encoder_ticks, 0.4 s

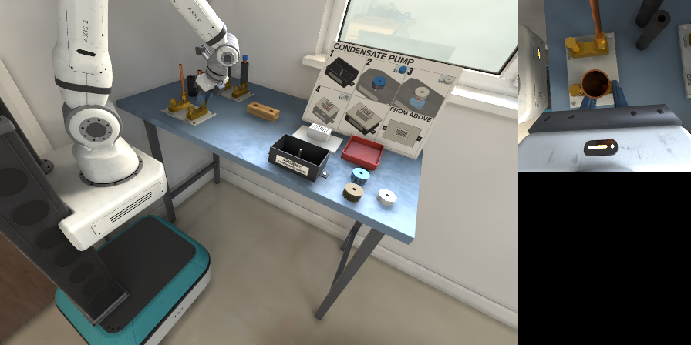R joints 23 10 128 33 60 46, 414 -34 854, 0 51 -86, 100 1 0, 26. Torso joints 335. Camera -177 -624 1222, 67 36 -64, 54 -84 9
2304,2159,3499,2420,2731,2572,26,335

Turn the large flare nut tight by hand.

2321,2112,3563,2492,2644,2693,23,335
